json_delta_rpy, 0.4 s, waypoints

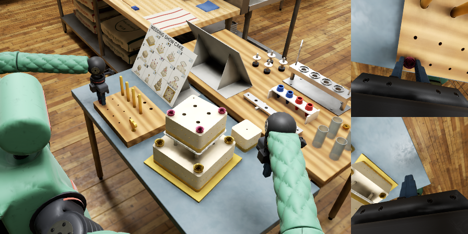R 697 -342 266, 0 0 -100, -26 -97 0, 0. L 524 564 56, 0 0 -100, 0 -100 0, 29. Base. Camera 16 -749 1151, 45 60 -66, 81 -59 1

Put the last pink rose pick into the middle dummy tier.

{"right": {"position": {"x": -0.1, "y": 0.0, "z": 0.0}, "rotation": {"roll": 0.1, "pitch": 0.0, "yaw": 0.0}}, "left": {"position": {"x": 1.2, "y": -2.2, "z": 34.8}, "grip": 0.19}}
